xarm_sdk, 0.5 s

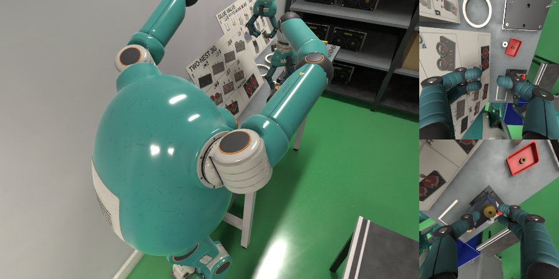R 522 93 1001, -1 2 -100, 96 -28 -1, 31, tips 0 -25 146, 12 24 147, -12 23 147. L 587 264 1111, -1 0 -100, 37 -93 0, 23, tips 0 21 129, 12 -19 130, -12 -19 130. Base. Camera -222 -502 1619, 40 59 -70, 80 -60 -4
right.set_servo_cartesian([522.4, 93.5, 1000.9, -179.4, -0.9, 73.9])
right.set_gripper_position(212)
right.move_thumb(0.0, -24.9, 145.8)
right.move_index(11.5, 23.8, 146.8)
right.move_middle(-11.5, 23.4, 146.8)
left.set_servo_cartesian([586.7, 264.1, 1110.6, -180.0, 0.9, 21.9])
left.set_gripper_position(153)
left.move_thumb(0.0, 20.7, 129.2)
left.move_index(11.5, -19.0, 130.2)
left.move_middle(-11.5, -19.2, 130.3)
base.move(0.0, 0.0, 0.0)

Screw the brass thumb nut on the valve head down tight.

right.set_servo_cartesian([522.8, 91.2, 1000.3, -180.1, -0.9, 136.6])
right.set_gripper_position(209)
right.move_thumb(0.0, -24.5, 145.4)
right.move_index(11.5, 24.3, 146.8)
right.move_middle(-11.5, 23.7, 146.8)
left.set_servo_cartesian([586.6, 264.0, 1110.8, -180.0, 0.9, 21.9])
left.set_gripper_position(149)
left.move_thumb(0.0, 20.8, 129.2)
left.move_index(11.5, -18.9, 130.3)
left.move_middle(-11.5, -19.1, 130.4)
base.move(-0.2, -0.1, 0.0)
